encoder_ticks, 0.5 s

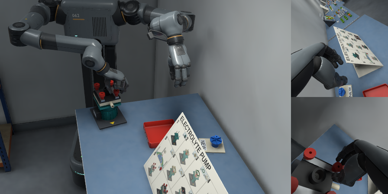R joints 85 33 -76 101 105 -53 -27, 454 149 180, -1 -1 -100, -26 96 -1, 32, tips 17 23 123, 26 72 125, 6 71 125, -13 40 64. L joints 61 78 -40 95 65 -83 48, 655 399 367, -1 1 -100, -94 -34 1, 33, tips 16 -22 124, 26 -72 125, 6 -72 125, -13 -41 67. Torso joints 682. Base. Camera 1760 263 1066, -82 1 -58, 0 100 2
3010,2423,1178,3193,3243,1450,1740,32,17,23,123,26,72,125,6,71,125,-13,40,64,2742,2937,1597,3128,2792,1104,2597,33,16,-22,124,26,-72,125,6,-72,125,-13,-41,67,682,0,0,2048

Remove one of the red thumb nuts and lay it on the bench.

2930,2456,1153,3370,2702,1422,2529,31,17,22,123,26,70,124,6,71,125,-13,41,66,2744,2941,1590,3130,2795,1110,2600,34,17,-22,124,25,-72,125,6,-72,125,-13,-41,67,683,0,0,2048
